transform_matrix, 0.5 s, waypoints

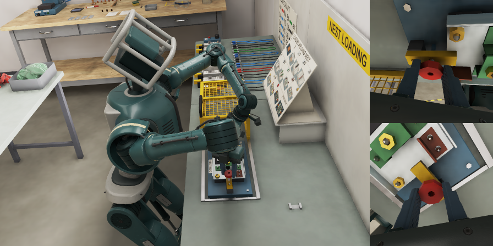R 333 -46 88, 0 1 -100, 92 -38 -1, 33. L 323 216 76, -44 12 -89, -25 -97 -1, 32. Base. Camera 381 -1114 986, -15 84 -52, 99 11 -11
right matrix: 0.380 0.925 -0.004 0.333 0.925 -0.380 0.006 -0.046 0.004 -0.006 -1.000 0.088; gripper: 0.033
left matrix: 0.863 -0.250 -0.439 0.323 -0.219 -0.968 0.120 0.216 -0.456 -0.007 -0.890 0.076; gripper: 0.032
base: 0.000 0.000 0.000

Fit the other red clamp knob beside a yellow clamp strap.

right matrix: 0.379 0.926 -0.005 0.333 0.926 -0.379 0.008 -0.046 0.005 -0.007 -1.000 0.081; gripper: 0.001
left matrix: 0.864 -0.249 -0.439 0.323 -0.220 -0.969 0.117 0.216 -0.454 -0.004 -0.891 0.073; gripper: 0.000
